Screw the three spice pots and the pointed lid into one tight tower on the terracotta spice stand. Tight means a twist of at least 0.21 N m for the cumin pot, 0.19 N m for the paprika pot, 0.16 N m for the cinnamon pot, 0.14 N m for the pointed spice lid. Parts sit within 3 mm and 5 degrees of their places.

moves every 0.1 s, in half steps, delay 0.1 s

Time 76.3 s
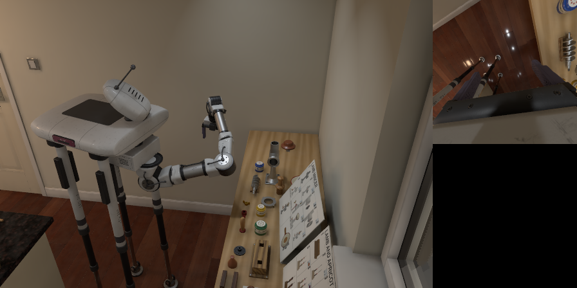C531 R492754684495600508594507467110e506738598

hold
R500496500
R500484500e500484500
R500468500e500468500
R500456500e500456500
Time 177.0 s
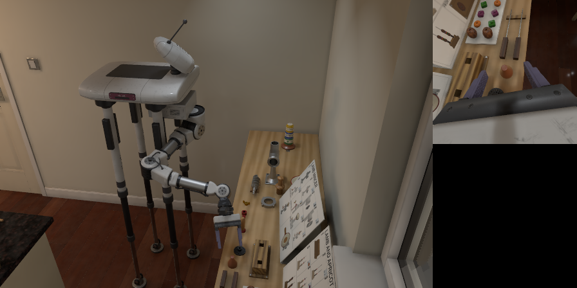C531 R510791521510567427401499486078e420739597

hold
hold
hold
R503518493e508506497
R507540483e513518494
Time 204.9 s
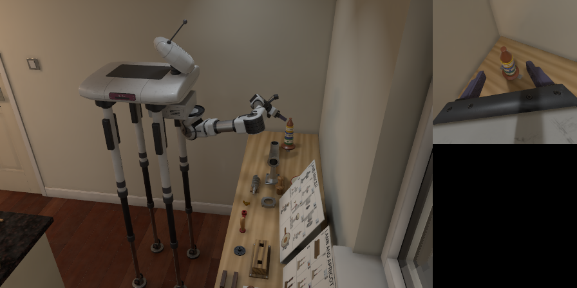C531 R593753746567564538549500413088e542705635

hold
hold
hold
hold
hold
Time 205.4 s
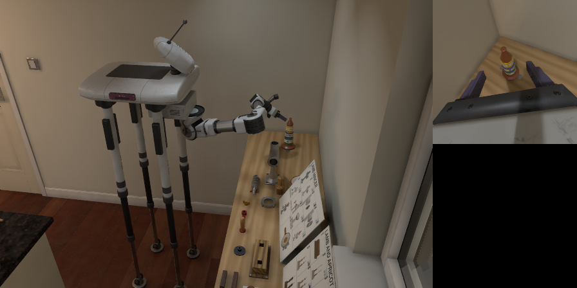C531 R593753746567564538549500413088e542705635

done
